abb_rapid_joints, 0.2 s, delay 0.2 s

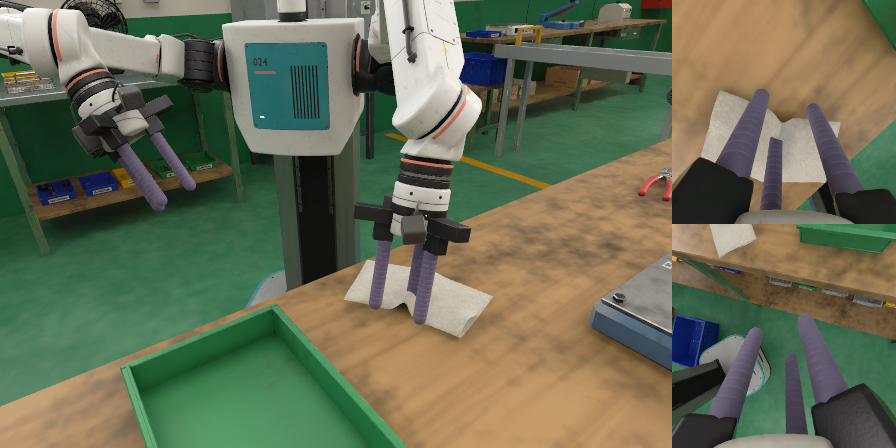R joints 113 45 76 103 101 65 108, 616 -40 948, 14 55 -82, 94 18 29, 50. L joints 144 1 -11 100 38 -36 -12, 675 300 839, 28 -11 -95, 15 -98 15, 53. Torso joints 591. Camera 1143 314 1198, -87 -18 -46, -19 98 -3
T_ROB_R: MoveAbsJ [112.9,45.0,75.6,103.4,101.4,65.4,108.3], vmax, fine, tool0;
T_ROB_R: g_MoveTo 49.7;
T_ROB_L: MoveAbsJ [143.7,0.8,-11.0,99.9,37.7,-36.4,-12.0], vmax, fine, tool0;
T_ROB_L: g_MoveTo 53.0;
Set_torso [591.4];

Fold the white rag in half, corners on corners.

T_ROB_L: MoveAbsJ [143.8,1.2,-11.0,100.7,37.5,-35.7,-12.7], vmax, fine, tool0;
T_ROB_L: g_MoveTo 33.0;
